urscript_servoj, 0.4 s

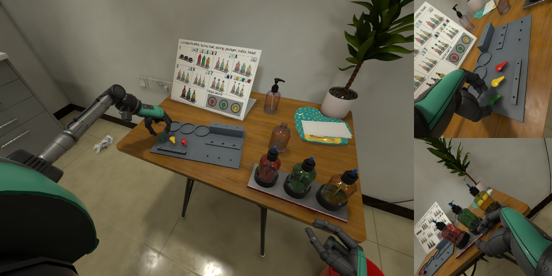R joints 8 61 -67 120 98 49 26, 376 -103 818, 53 84 -14, 84 -54 0, 15, tips 15 32 124, 23 62 125, 6 62 125, -10 40 66, -21 39 60. L joints 27 55 -9 67 85 -68 -58, 520 480 804, 1 0 -100, -78 62 -1, 33, tips 15 -23 125, 24 -71 126, 6 -71 125, -10 -40 66, -21 -39 60. Torso joints 249. Base. Head 27 39. Camera 128 39 1303, 61 35 -71, 45 -89 -5
servoj([0.1462, 1.0650, -1.1652, 2.0869, 1.7115, 0.8469, 0.4481]) # right
rq_move(215) # right
set_thumb([0.015, 0.032, 0.124]) # right
set_index([0.023, 0.062, 0.125]) # right
set_middle([0.006, 0.062, 0.125]) # right
set_ring([-0.010, 0.040, 0.066]) # right
set_little([-0.021, 0.039, 0.060]) # right
servoj([0.4790, 0.9522, -0.1526, 1.1707, 1.4817, -1.1877, -1.0149]) # left
rq_move(167) # left
set_thumb([0.015, -0.023, 0.125]) # left
set_index([0.024, -0.071, 0.126]) # left
set_middle([0.006, -0.071, 0.125]) # left
set_ring([-0.010, -0.040, 0.066]) # left
set_little([-0.021, -0.039, 0.060]) # left
set_torso([0.249])
set_base([0.000, 0.000, 0.0000])
set_head([0.4699, 0.6791])

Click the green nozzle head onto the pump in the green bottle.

rq_move(214) # right
set_index([0.023, 0.062, 0.126]) # right
set_middle([0.006, 0.061, 0.125]) # right
servoj([0.4814, 0.9502, -0.1580, 1.1633, 1.4716, -1.1807, -1.0113]) # left
rq_move(166) # left
set_index([0.024, -0.072, 0.125]) # left
set_middle([0.006, -0.070, 0.125]) # left
